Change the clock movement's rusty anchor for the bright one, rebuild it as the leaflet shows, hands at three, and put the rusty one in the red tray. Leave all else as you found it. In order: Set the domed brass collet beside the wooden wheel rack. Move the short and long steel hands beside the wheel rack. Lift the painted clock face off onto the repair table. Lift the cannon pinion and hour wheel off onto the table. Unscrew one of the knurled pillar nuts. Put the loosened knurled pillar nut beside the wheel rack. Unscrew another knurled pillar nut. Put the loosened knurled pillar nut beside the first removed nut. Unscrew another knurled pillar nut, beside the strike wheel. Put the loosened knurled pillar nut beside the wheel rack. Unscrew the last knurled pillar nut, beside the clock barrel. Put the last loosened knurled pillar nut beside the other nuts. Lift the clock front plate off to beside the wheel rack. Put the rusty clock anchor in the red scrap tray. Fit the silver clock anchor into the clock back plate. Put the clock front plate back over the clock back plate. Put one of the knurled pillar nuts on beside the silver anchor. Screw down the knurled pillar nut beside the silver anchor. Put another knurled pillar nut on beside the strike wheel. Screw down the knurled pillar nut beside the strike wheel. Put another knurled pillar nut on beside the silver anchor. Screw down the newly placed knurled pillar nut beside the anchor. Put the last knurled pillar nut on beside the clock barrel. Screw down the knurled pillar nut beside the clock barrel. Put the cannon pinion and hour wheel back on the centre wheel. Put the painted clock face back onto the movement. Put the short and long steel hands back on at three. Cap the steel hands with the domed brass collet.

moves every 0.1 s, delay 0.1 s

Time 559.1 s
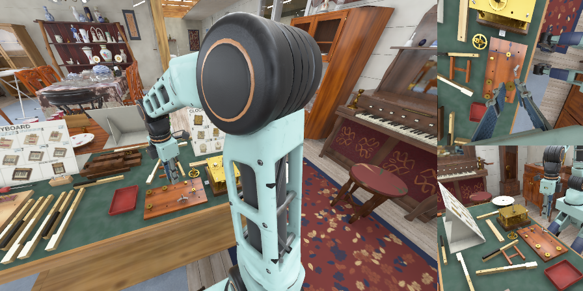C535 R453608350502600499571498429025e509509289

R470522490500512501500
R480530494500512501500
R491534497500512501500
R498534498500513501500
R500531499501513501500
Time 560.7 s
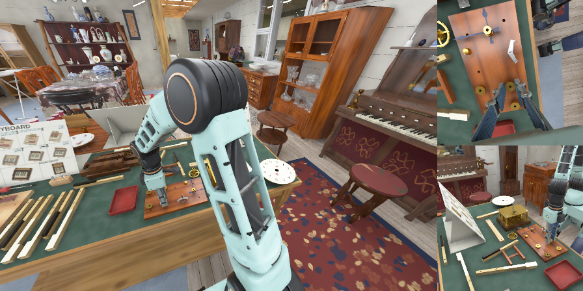C535 R440639347501600498536498407025e495517303

R500503500
hold
R500502500
R500502500
R500502500
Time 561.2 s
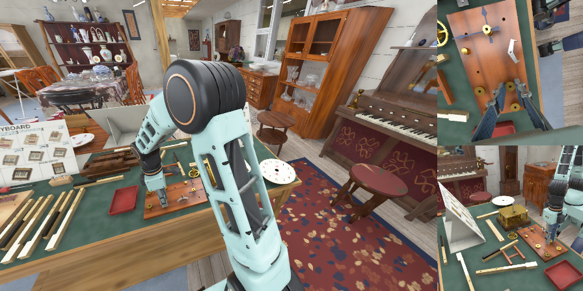C535 R440640347501600498536498407025e495517303

R500502500
R500502500
R500500500
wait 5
R500500500500500500517
hold
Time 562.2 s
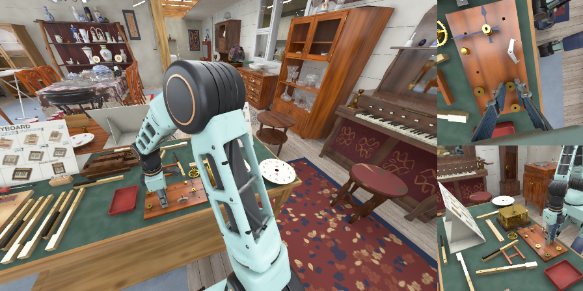C535 R440641347501600498536498407025e494517304

hold
hold
hold
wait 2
R500497500
R500494500
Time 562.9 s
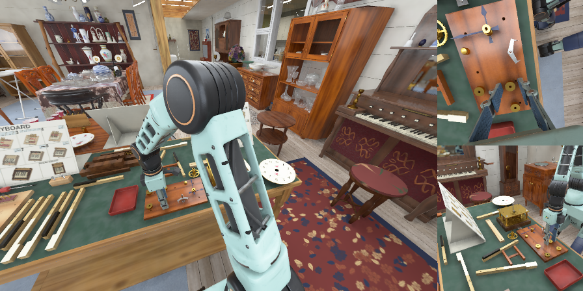C535 R440641347501600498536498407042e494517304

R500489500
R500487500
R500485500
R500486500
R500492500
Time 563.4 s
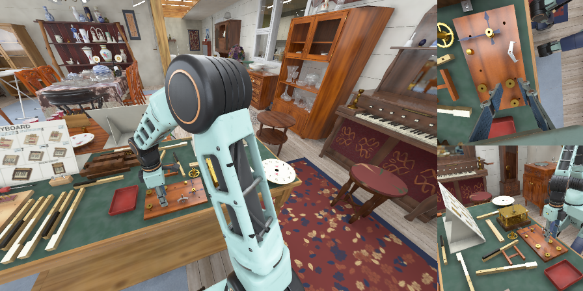C535 R440635347501600498536498407042e497515301

hold
hold
R501493500500502500540
R502484501500504500540
R502477502500509500540
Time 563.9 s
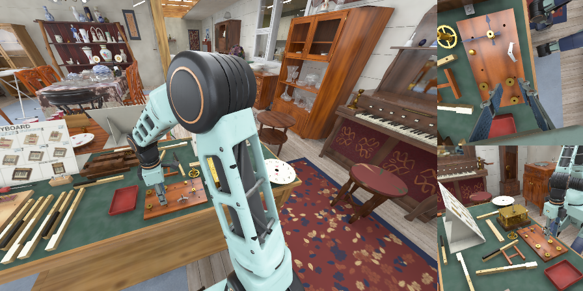C535 R440632346501600498535498406047e498514299

R503474503500515500540
R505470503500518500540
R509467504500518500540
R514469507500518500533
R519473511500518499500
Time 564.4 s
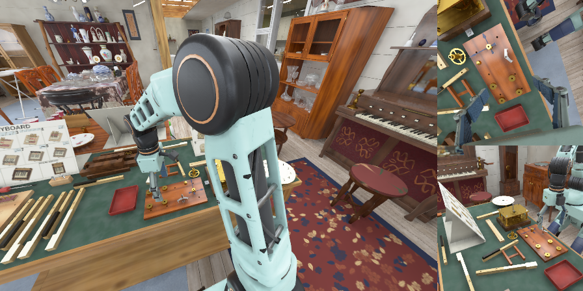C535 R442618348500600499512499401112e502511293

R524480514499517499500
R528485516499517500500
R530491517500517500500
R530494517500517500500
R530496518500518499500
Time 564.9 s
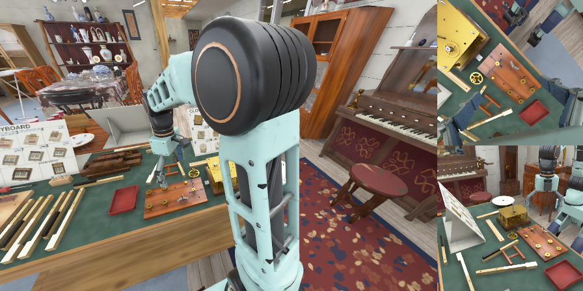C535 R457606356499600499475498403138e507509289

R531496518500518499500
R531496518500517500500
R532496518500517500500
R531496519500517499500
R530495519501518499500
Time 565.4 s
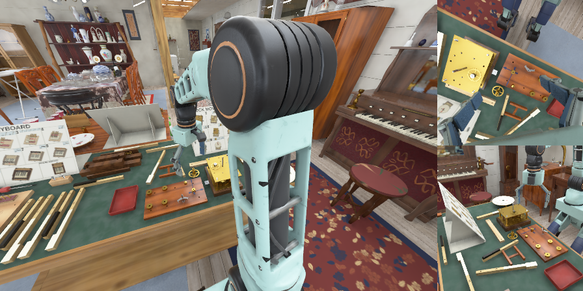C535 R474603366499600498444498417138e511508289

R530496519501518500500
R531497519500518500500
R530498519500517500500
R529499518500517499500
R529502517500517499500
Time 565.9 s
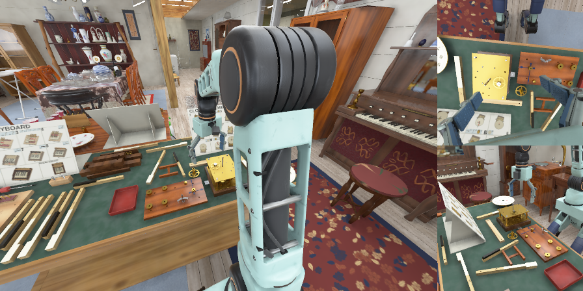C535 R491601376498600499419498441138e513509293

R527509517500517500500
R522519515501516500500
R515528510501514500500
R508530505500508499500
R502526501
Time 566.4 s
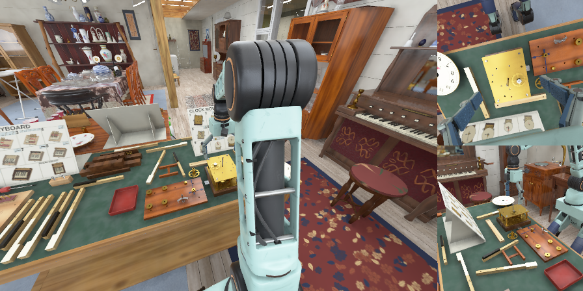C535 R504609384498600500405498469138e513512301

R500522499501500500500
R500517499
R501511499
R500506500
R500503500
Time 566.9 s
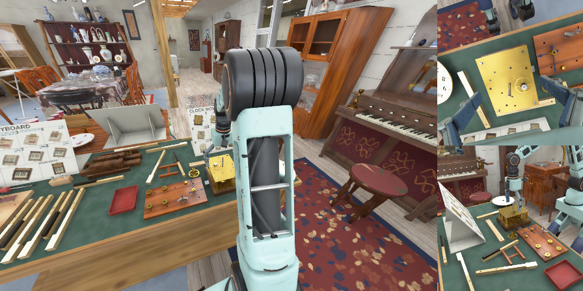C535 R505620384498600500404499471138e513514304

hold
hold
hold
R501501500
R501503500
R501504501
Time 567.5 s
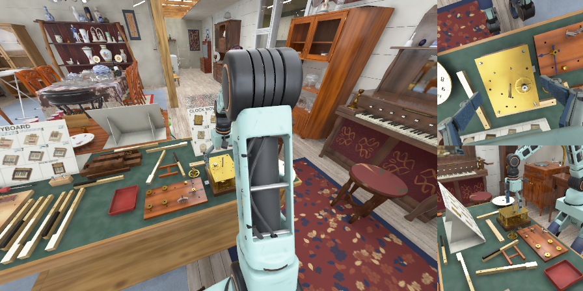C535 R505621384499600500404499471138e513514305

R500505501
R500505501499500500500
R501505500
R501505501
R500505500
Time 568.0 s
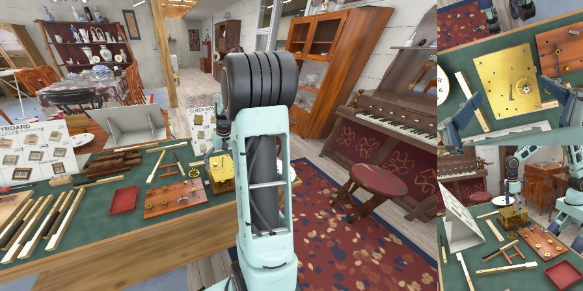C535 R506624384499600499404498471138e513515306

R500505500
R499505500
R499505500
R500506500
R501506500
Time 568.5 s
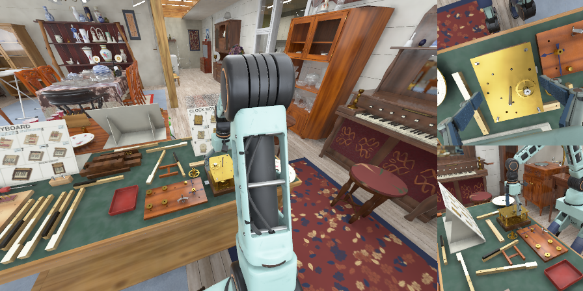C535 R506627385499600499404498471138e512515308

R501505500
R500504500
hold
hold
hold
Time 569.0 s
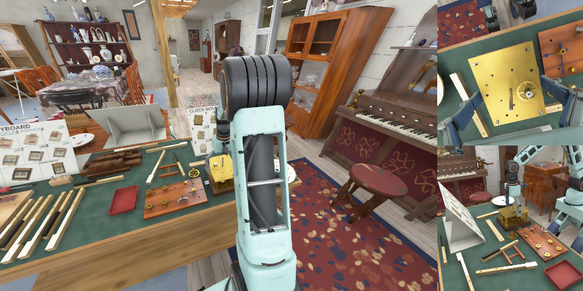C535 R506629385498600499404498471138e512516309

hold
R499500500
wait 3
R500500500500500500479
hold
hold
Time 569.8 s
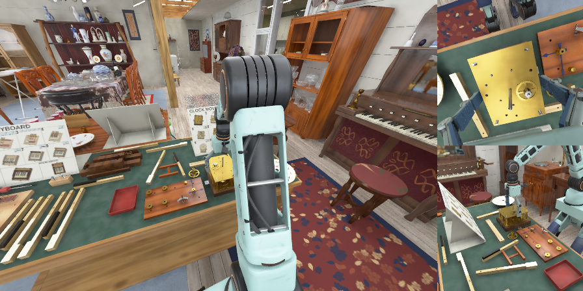C535 R505629385499600499404498471136e512516309

hold
hold
hold
R500500500
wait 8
R500499500
R500498500
hold
R500497500
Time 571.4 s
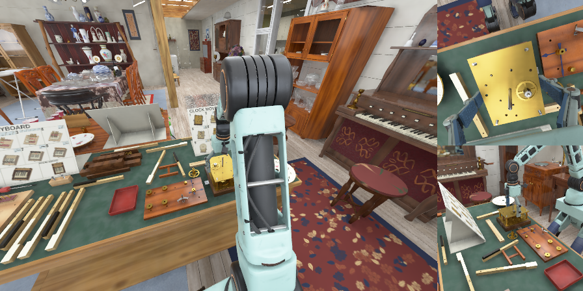C535 R505629384498600499404498471129e512516308

R500496500
R500495500
R500495500
R500495500
R500494500
R500493500
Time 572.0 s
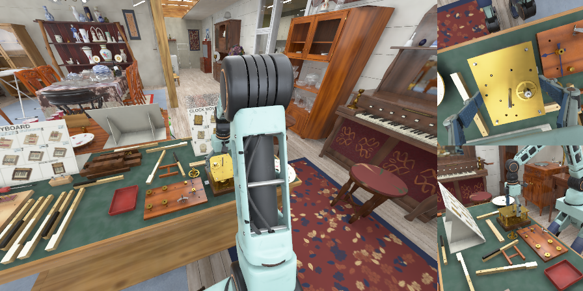C535 R505628384499600499404498471129e512516308

R500494500
R500492500
R500492500
R500494500
R500495500
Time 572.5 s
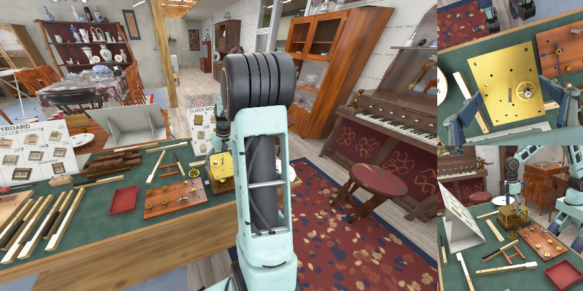C535 R505625384499600499404498471129e512515307

R500495500
hold
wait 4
R500496499
R500493499
R500492499
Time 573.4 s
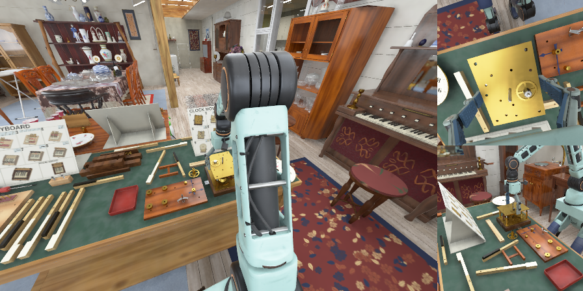C535 R505624384499600499404498471129e512515306

R500492499
R500492500
R500491500
R500492500
R500493500
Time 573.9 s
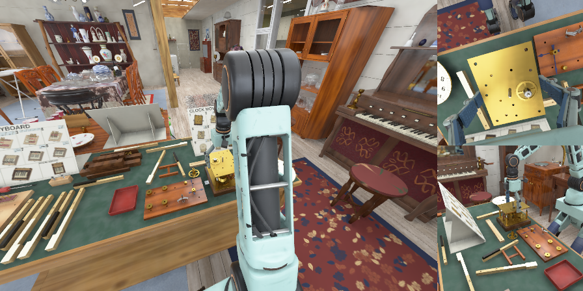C535 R505621384499600499404498471129e513514305

R500493500
R500492500
R500491499
R501491499
R501492499
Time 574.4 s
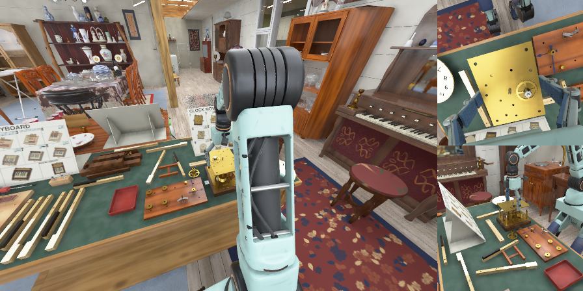C535 R505618384499600499404498471129e513514304

R500492500
R500492500
R500492500
R500492500
R500492500
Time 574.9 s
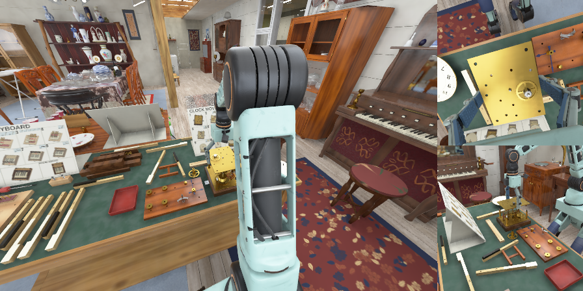C535 R506615384499600499404498471129e513513303

R500492500
R500492500
R500492499
R500492499
R500492499
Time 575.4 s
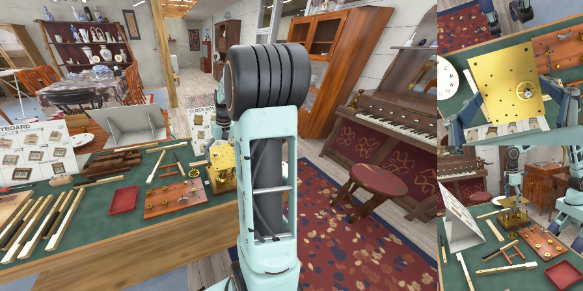C535 R506611384499600499404498471129e513513302

R500492500
R500493500
hold
hold
hold
R500494499
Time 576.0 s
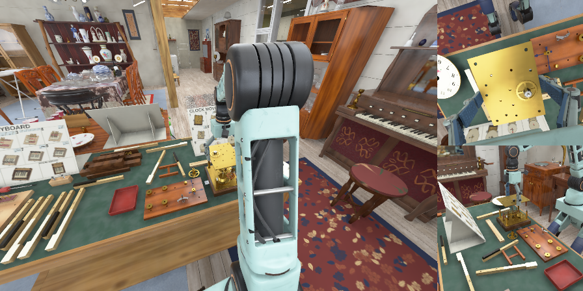C535 R506609384499600499404498471129e514512301

R498490499
R495487498
R491487496
R486490494
R482493492
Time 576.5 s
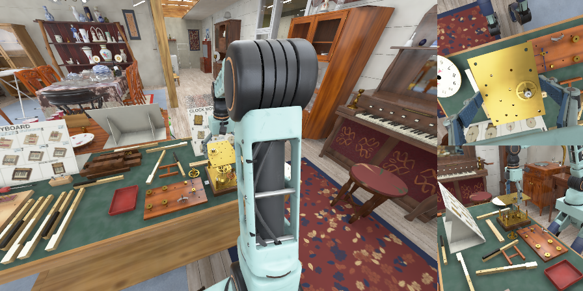C535 R503605383499600499404498471129e513512299

R478496490
R475497488
R472497487
R470497487
R471498486
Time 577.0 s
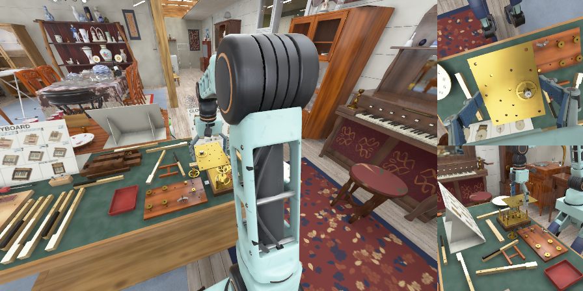C535 R491604378499600499404499471129e511510296

R472499486
R470498486500499501500
R470497488
R471498488
R470499487
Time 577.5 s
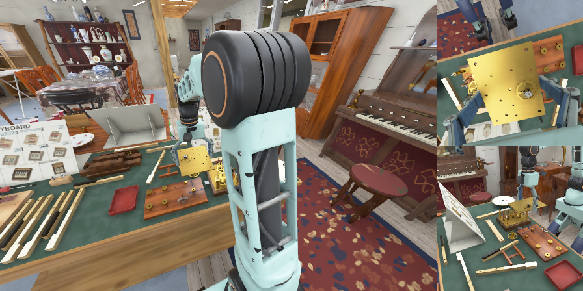C535 R473604370499600499405499470129e508510293

R469498487
R470498488
R469499488
R469500488
R470499487
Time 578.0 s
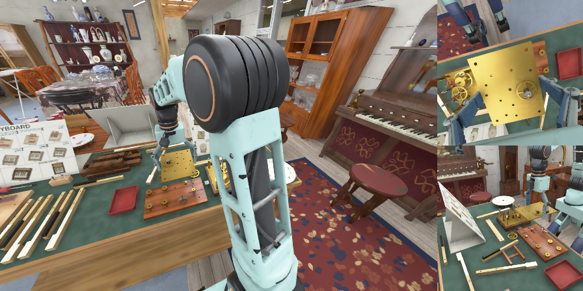C535 R456605363499600499405498470129e503511294

R472499486
R471499486
R470500487
R471504487
R472509487501500501500
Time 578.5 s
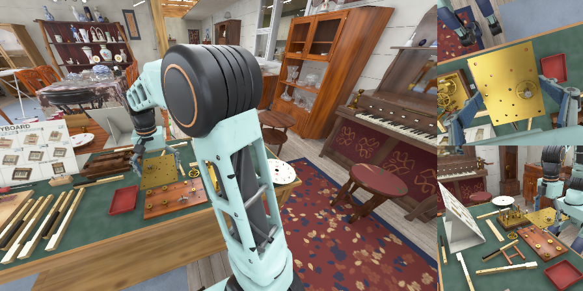C535 R439606356499600499405499470129e497513295

R477516489
R484522492
R493527496
R498528500
R500529501
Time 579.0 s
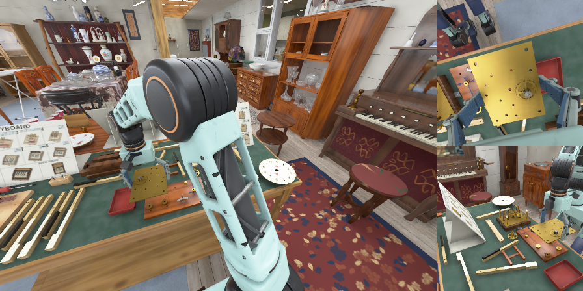C535 R430619352498600500405498470129e491516297

R500528501
R502526500
R502522501
R501518501
R500515500
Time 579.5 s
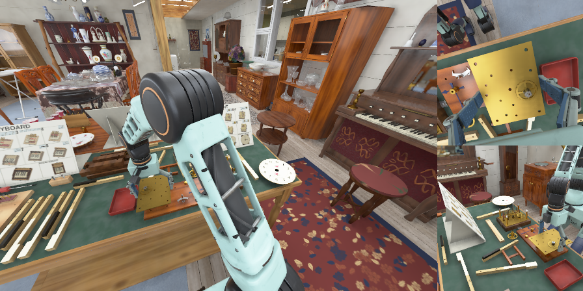C535 R430635353498600500405498470129e487520302

R501512499
R501509499
R501506499
R500503500
R500500500
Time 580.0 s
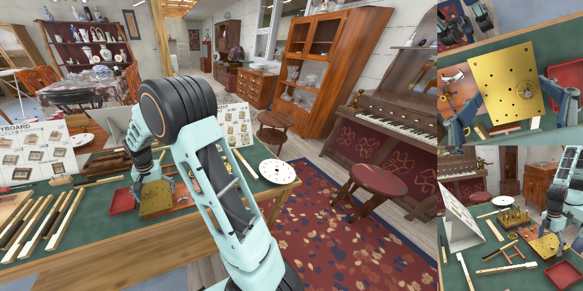C535 R431642352498600500405498470129e484522304

hold
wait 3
R500498500
R500499500
R500500499
R500500499499500499500
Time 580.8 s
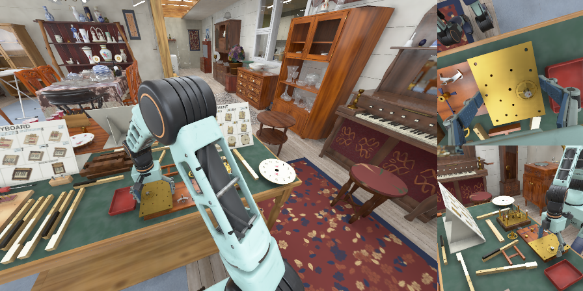C535 R430643353498600500405498470129e484522305

R500500499
R500500500
R501500500
R501500500
hold
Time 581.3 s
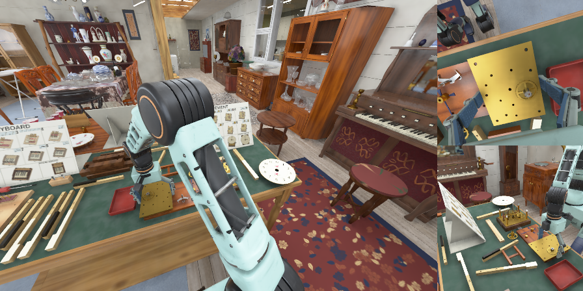C535 R430644352499600499405499470129e483523306

R500499499
hold
R500499500
R500499500
R500500500
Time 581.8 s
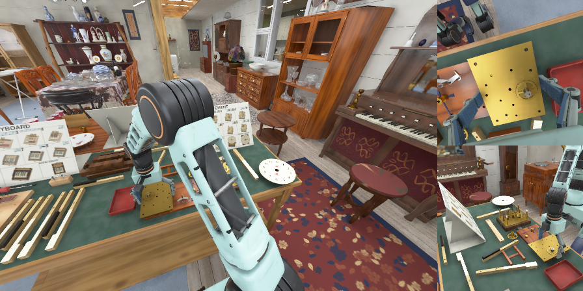C535 R430645352499600499405499470129e483523306

hold
R500498500500500500500
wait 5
R500500500500500500515
hold
hold
hold
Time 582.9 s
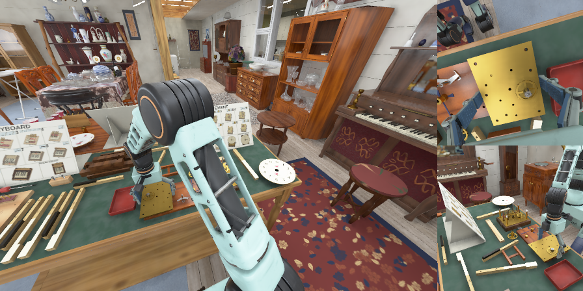C535 R430645353498600499405498470137e483523306

hold
R500501500
hold
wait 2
R500499500
R500497500
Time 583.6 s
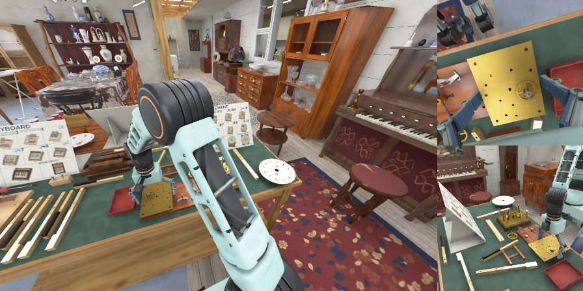C535 R430645352498600499405498470138e483523306

R500493500
R500490500
R501487500
R501483500
R501479500
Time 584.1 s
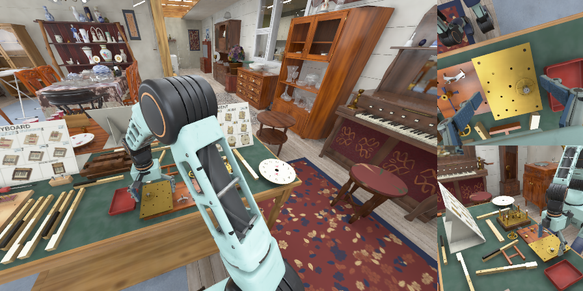C535 R431640352498600499405498470138e484522305

R500476500
R500477500
R500480499
R500487500
hold
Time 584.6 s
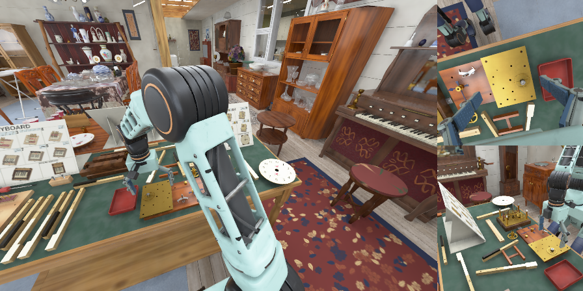C535 R430628352498600499405498470138e488518301

hold
hold
R502492503500500500460
R504483507500500500460
R507476510500500500460
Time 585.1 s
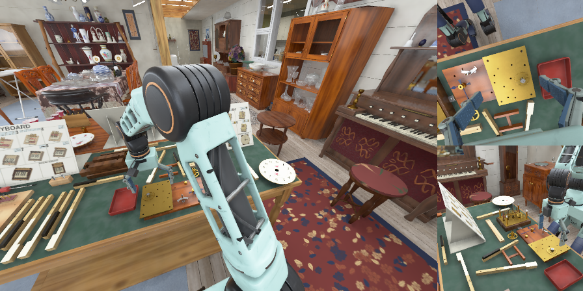C535 R431625353498600499405498470130e489518300

R510472513500500500460
R514471516500500500460
R520472518500501499460
R525477521500501500460
R528484522500500500460
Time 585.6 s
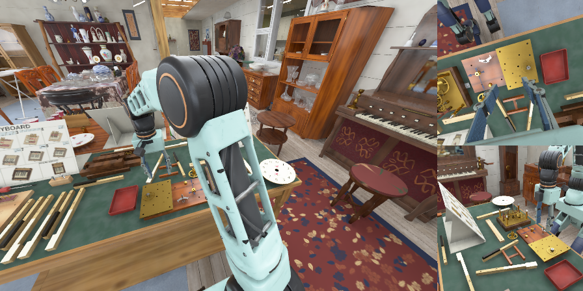C535 R439610362499600499404498471056e494515299

R532490523500500500473
R534495522
R535496521
R536496522
R535496522
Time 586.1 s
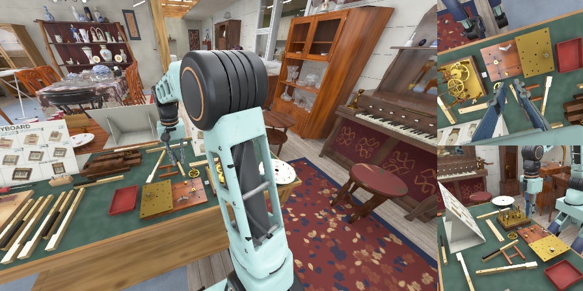C535 R457605374498600499404498471022e500514301

R535497523500500499500
R535497523
R536497524
R535496523
R535496523
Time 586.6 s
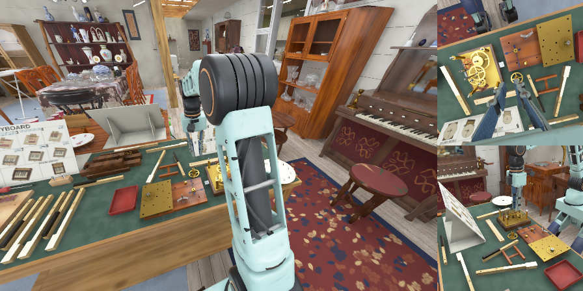C535 R475604385498600499404498471022e505515305

R535498522
R535500521
R533507520
R529515518
R520523513
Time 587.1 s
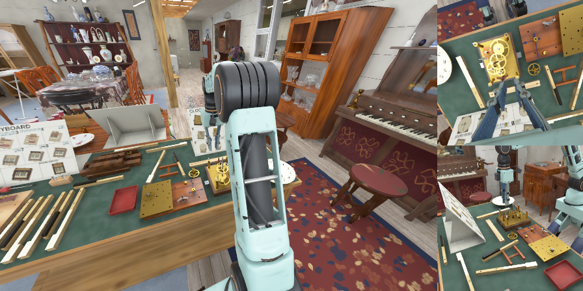C535 R496605398498600499404498471022e510518312

R510527507
R503525502
R502519500
R501513500
R501509500
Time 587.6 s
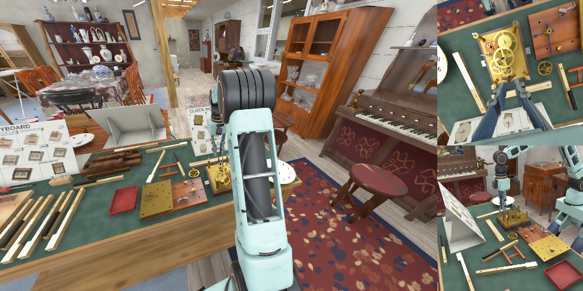C535 R500617401499600499404499471022e511521317

hold
R500500500
hold
hold
R500504501
R501508501
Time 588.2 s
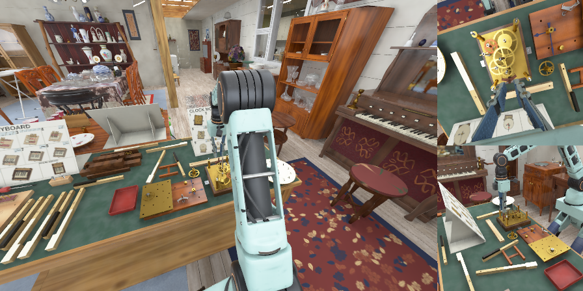C535 R500619401499600500404499471022e511522318

R501510501
R500508500
R500508500
R500509500
R500509500
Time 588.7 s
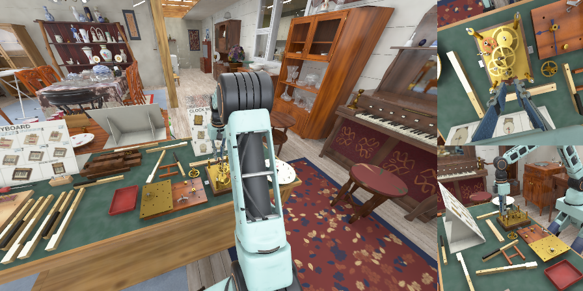C535 R501623401499600499404499471022e511523319

R500508500
hold
R500501500
hold
hold
R500500500500500500478
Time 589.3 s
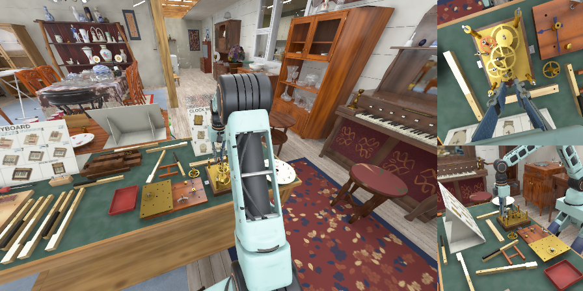C535 R501626401499600499404499471022e511524320

hold
hold
hold
hold
hold
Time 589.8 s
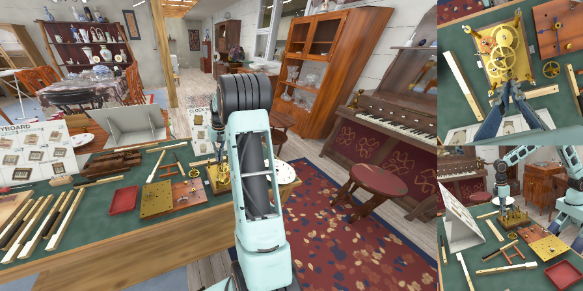C535 R501626401499600499404499471006e511524320

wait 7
R500498500
hold
R500498501
R500497501
R500496500
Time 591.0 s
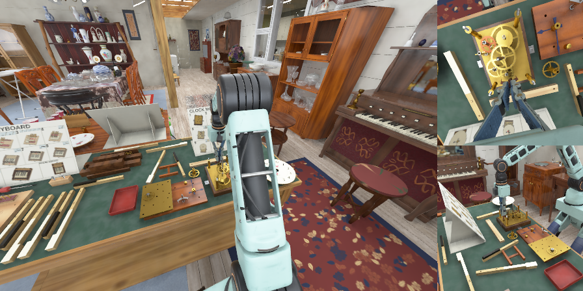C535 R501626401499600499404499471006e511523320

R500495500
R500495500
R500495500
R500495500
R500494500
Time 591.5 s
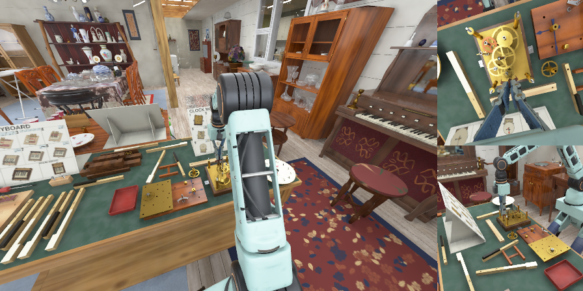C535 R501623401499600499404499471006e511523319

R500494500
R500494500
R500494500
R500494500
R500494500
